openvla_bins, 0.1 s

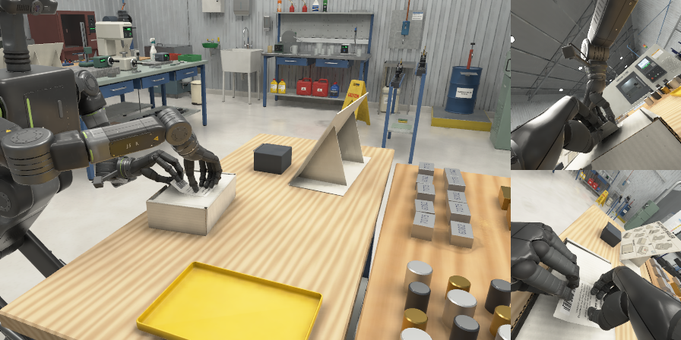R -158 43 1117, 0 93 36, 50 -31 81, 20, tips 12 30 124, 21 65 125, 4 65 125, -13 66 122, -28 68 109. L -222 26 1124, 85 53 2, -49 76 43, 0, tips 15 -41 124, 21 -51 125, 4 -52 125, -12 -49 121, -28 -49 109. Base. Camera 538, 1 -93 -36

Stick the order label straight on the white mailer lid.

127 128 128 128 128 128 59 129 128 128 128 128 128 128 128 128 128 128 128 128 128 128 128 128 128 128 128 128 0 128 128 128 128 128 128 128 128 128 128 128 128 128 128 128 128 128 128
